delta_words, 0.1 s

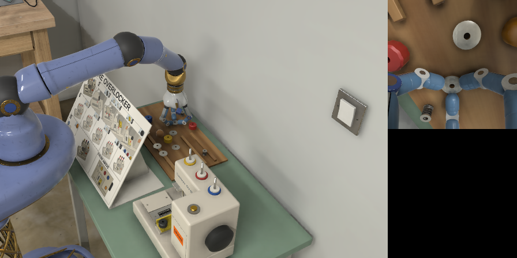R -32 1027 1379, 0 100 0, -94 0 34, 21, tips 0 -20 132, 16 9 133, -15 9 133. Base. Camera 1037, 2 61 79, 100 -4 0

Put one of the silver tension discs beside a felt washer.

R left 1 up 4 close 15t500505497i492496495m507496495
